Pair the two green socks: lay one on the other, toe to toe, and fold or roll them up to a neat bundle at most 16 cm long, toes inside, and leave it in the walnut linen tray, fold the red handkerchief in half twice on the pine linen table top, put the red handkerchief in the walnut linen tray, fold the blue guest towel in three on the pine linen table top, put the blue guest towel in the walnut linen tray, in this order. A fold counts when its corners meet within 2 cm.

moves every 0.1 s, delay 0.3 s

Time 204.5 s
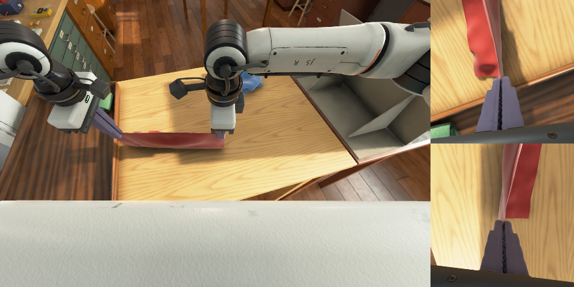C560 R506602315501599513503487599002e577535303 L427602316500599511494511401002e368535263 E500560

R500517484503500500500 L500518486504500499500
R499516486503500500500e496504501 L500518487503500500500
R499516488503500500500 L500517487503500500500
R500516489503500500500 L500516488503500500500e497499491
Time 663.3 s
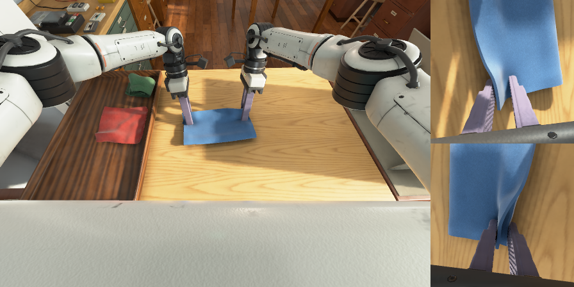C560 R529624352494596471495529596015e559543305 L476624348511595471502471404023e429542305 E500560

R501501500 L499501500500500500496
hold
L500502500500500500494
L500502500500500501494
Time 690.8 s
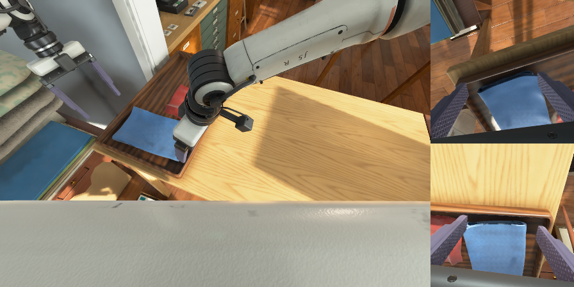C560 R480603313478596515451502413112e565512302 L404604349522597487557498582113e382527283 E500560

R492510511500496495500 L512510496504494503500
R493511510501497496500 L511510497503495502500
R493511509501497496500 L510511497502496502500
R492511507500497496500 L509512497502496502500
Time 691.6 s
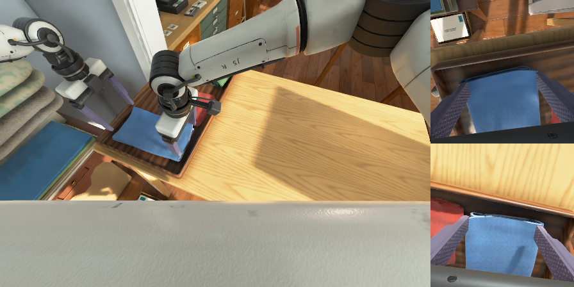C560 R471612322493599513463510407106e547520304 L415613345514599503542492590108e377527277 E500560

L500500500
hold
hold
R500502500 L502502499501499500500
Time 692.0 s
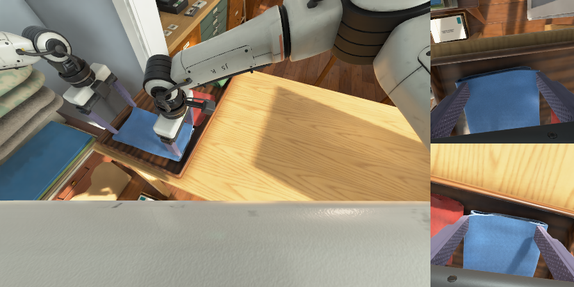C560 R470614323495599514466511406106e544522303 L417615344512599506538490592108e377527277 E500560

R501504501500500500503 L505504498502497499503
R501505500 L503505497503497499500
R500504500 L501505498503499499500
R500505500 L500505499
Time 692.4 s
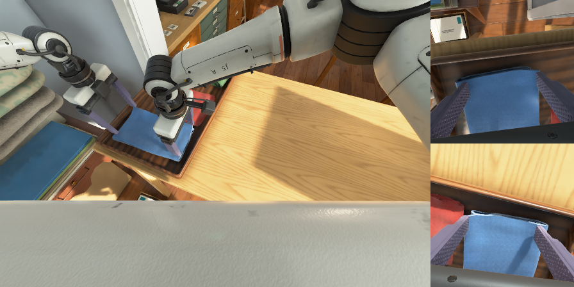C560 R470614323495599514466511407106e544522303 L417615344512599506538490592108e377527276 E500560

R501505501499500500500 L500505499502500499500
R501505501 L500505499501500500500
R500503500498500501500 L499504499499500501500
R499503499498500501500 L500504500497500501500
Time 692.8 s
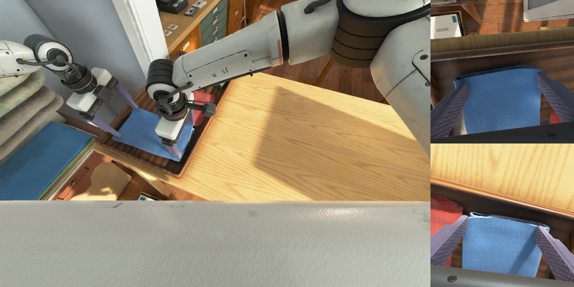C560 R470616323495599514466511406109e544523304 L418617343513599510535486592111e375528274 E500560

R499503500498500501500 L500504500497500501500
R499503499497500501500 L500504499498500501500
R500503499 L499504499498500500500
R500503499498500501500 L499504498498500500500
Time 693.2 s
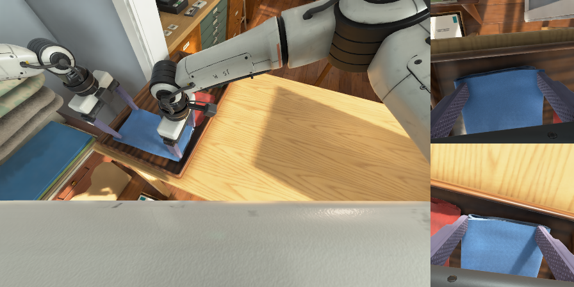C560 R470618324494599511466509406109e545525304 L418619343512599509535487593111e376528275 E500560

R499502499498500501504 L499504498498500501504
R499501499498500500500 L499504498498500501500
R500502499498500500500 L499504498
R500502499 L499504498499500500500
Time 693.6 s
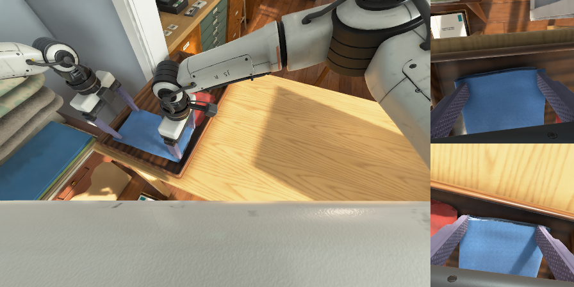C560 R470619323493599508466505406109e545527304 L418620342511599505536491593111e377529277 E500560

R500502499499500501500 L499503497498500500500
R499502499498500501500 L500503497498500501500
L499503497
R500500500499500500500
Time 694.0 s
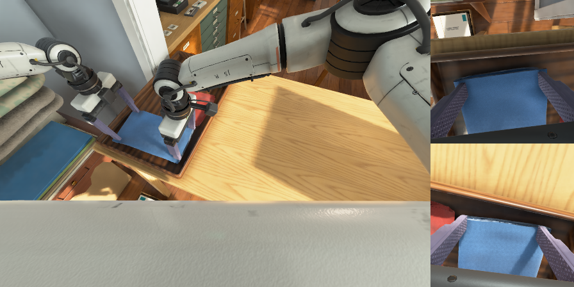C560 R470620323492600505466502406113e546528304 L417621342510599502536494593115e378529278 E500560

hold
L500503499498501500500
hold
L501502499499500500500
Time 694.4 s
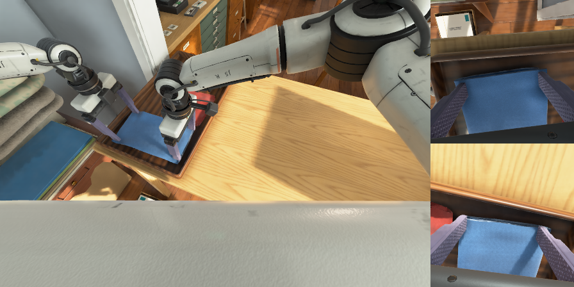C560 R470620323491600503466500406113e546529305 L417621341509600501535495593115e378529278 E500560

hold
L500503499
hold
R500501500498500501500 L500503499500500500500
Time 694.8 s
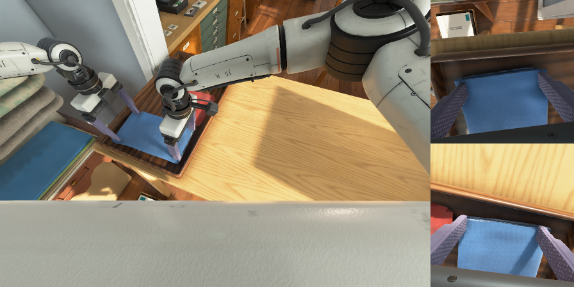C560 R470620323491600503466500406113e546529305 L417621341509600501536496593115e378529278 E500560

R500501500496500501500 L500503499501500500500e499498498
R500501500496500501500 L500504499501501499500
R499501499496500501500e505512501 L500504499501501499497
R499501499497499501500e508525501 L500503498e500499500
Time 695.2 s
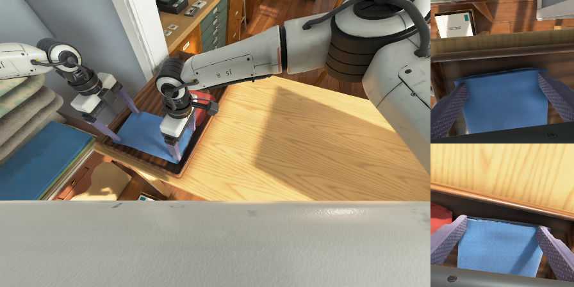C560 R470620323491600501466498406113e547529305 L417621341510600502535495593115e378529278 E500560

R500502500498500501500e510533500 L500503497500500500494
L500503498
R501501501e502508500 L499502498501500500497
hold
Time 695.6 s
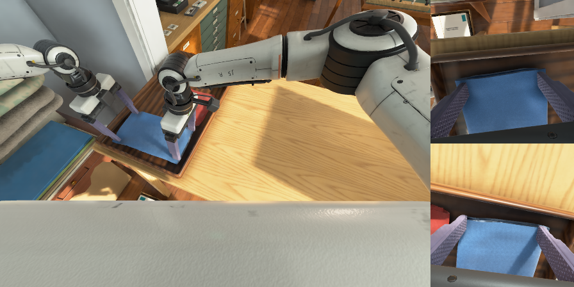C560 R470620322489599496467492406113e549535305 L417621340510599503536493593109e377527277 E500560

R500500501 L499501499500500499497
L500501498
hold
L499502499501500500500
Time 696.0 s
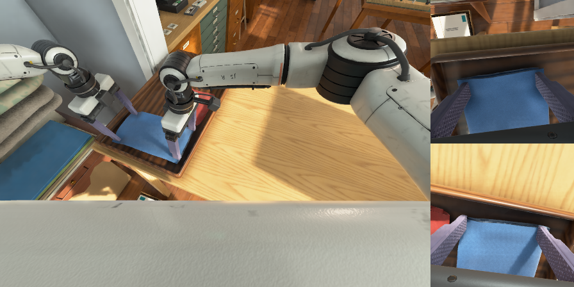C560 R470619323489599496466492406113e551540305 L417620340510599504536493593103e377527276 E500560

hold
hold
hold
L500502499498500501500
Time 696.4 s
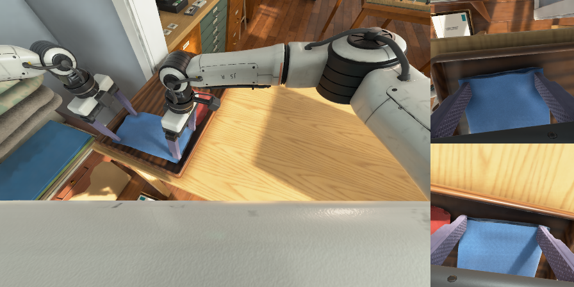C560 R470619323489599496466492406113e551540305 L417620339511599504536492593102e376527276 E500560

L500502499496500502500
L500502500495500502500
L500502500495500501500
L500502500495500501500
L499502500495500502503
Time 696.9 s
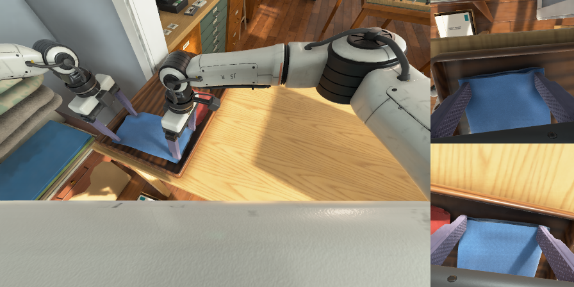C560 R470620323489599496466492406113e551540305 L417621339509600501536495593102e377527277 E500560

L499502499
L499502498499500500506
L499502497
L499503497500500500505
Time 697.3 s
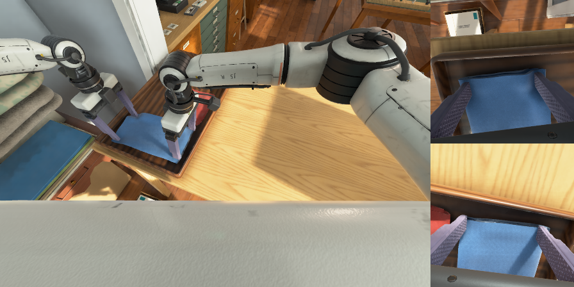C560 R470619323489599496466492406113e551540305 L417621340507600494536503593102e381527281 E500560

hold
L499502498499500501503
L499503497
L499503497499500500500
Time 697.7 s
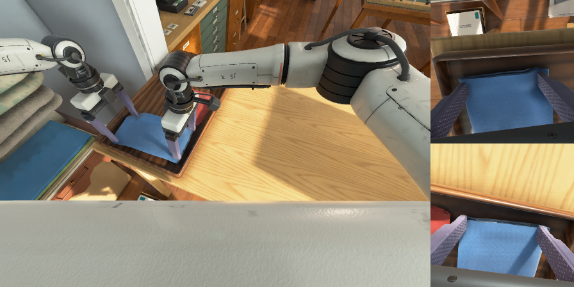C560 R470620323489599496466492406113e551540305 L416621339507600494536503593112e380527281 E500560

hold
hold
hold
R500498500 L499500498
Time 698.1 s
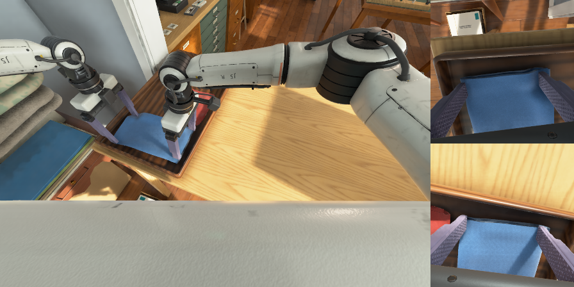C560 R470620323489599496466492406113e550540305 L416621338507600494536503593116e380527280 E500560

R500496500501500499500 L499498498500500500500
R500494501502500499500 L499495499501500500500
R499493500502500499500 L500493500
R499491500502500500500 L500492501501500500500
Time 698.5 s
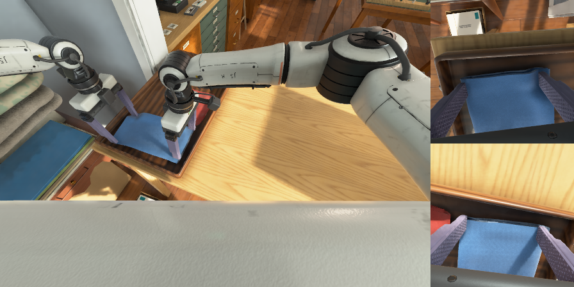C560 R470619323489599496466492406113e551540305 L416620338508600494536503593115e380527280 E500560

R499491499502500500500 L500491501
R500491500 L500490500501500499500
R500491499501500499500 L500490500
R501491498502501501500 L498490501500502498500
